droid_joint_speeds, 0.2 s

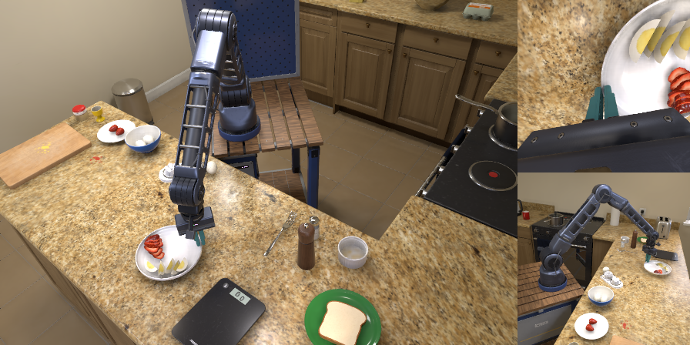R joints 3 36 -13 96 10 50 -30, 876 -241 953, 0 0 -100, 17 -99 0, 4. Camera 1718 -60 1965, -75 2 -67, 10 99 -8

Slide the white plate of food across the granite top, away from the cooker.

[0.09, 0.20, 0.02, -0.37, 0.01, 0.17, -0.03, 1.00]
